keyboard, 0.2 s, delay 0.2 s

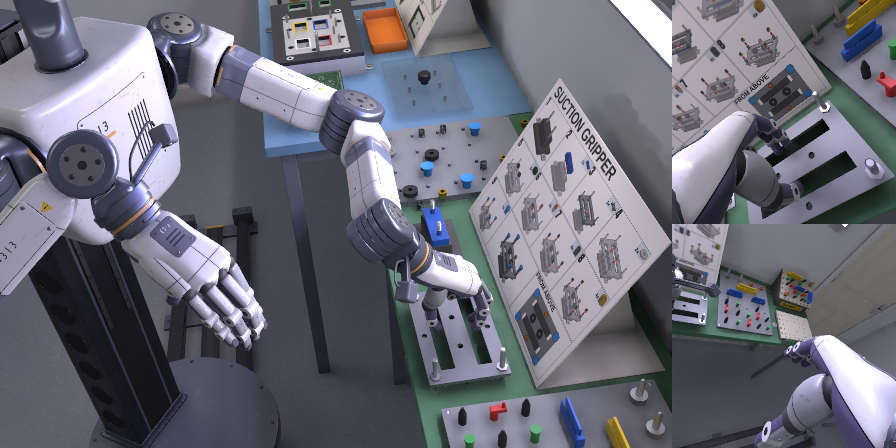R -203 626 605, 0 100 0, 89 0 -45, 96, tips 15 -12 123, 21 106 124, 4 106 125, -13 107 122, -28 104 102. L 98 890 800, 0 100 0, -99 0 -11, 43, tips 15 -18 125, 24 -76 126, 6 -75 126, -10 -40 66, -21 -39 59. Base. Camera 1754, -6 64 76, 100 10 0

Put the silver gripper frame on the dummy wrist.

L> f3
